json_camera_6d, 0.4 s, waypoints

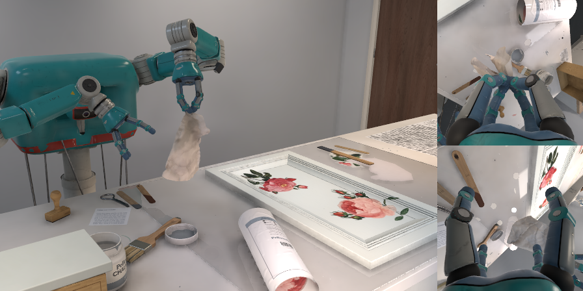R -234 -8 1340, 69 71 13, 60 -47 -65, 126, tips 0 -73 123, 72 0 123, 0 73 123, -72 0 123. L -71 -95 1211, 13 99 -11, 73 -17 -66, 0, tips 0 2 119, 3 0 118, 0 -9 121, -6 0 120. Camera 566, 1 -95 -30
{"right": {"position": [-0.234, -0.008, 1.340], "rotation": [0.401, -0.528, 0.749, 0.598, -0.468, -0.650], "gripper": 0.126, "thumb": [0.000, -0.073, 0.123], "index": [0.072, 0.000, 0.123], "middle": [0.000, 0.073, 0.123], "ring": [-0.072, 0.000, 0.123]}, "left": {"position": [-0.071, -0.095, 1.211], "rotation": [0.673, -0.008, 0.740, 0.728, -0.171, -0.664], "gripper": 0.000, "thumb": [0.000, 0.002, 0.119], "index": [0.003, 0.000, 0.118], "middle": [0.000, -0.009, 0.121], "ring": [-0.006, 0.000, 0.120]}}

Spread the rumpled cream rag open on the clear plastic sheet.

{"right": {"position": [-0.231, -0.002, 1.342], "rotation": [0.443, -0.575, 0.687, 0.494, -0.483, -0.723], "gripper": 0.126, "thumb": [0.000, -0.073, 0.123], "index": [0.072, 0.000, 0.123], "middle": [0.000, 0.073, 0.124], "ring": [-0.073, 0.000, 0.123]}, "left": {"position": [-0.067, -0.092, 1.217], "rotation": [0.446, 0.016, 0.895, 0.888, -0.132, -0.441], "gripper": 0.000, "thumb": [0.000, -0.020, 0.098], "index": [-0.029, 0.000, 0.084], "middle": [0.000, 0.030, 0.081], "ring": [0.029, 0.000, 0.082]}}
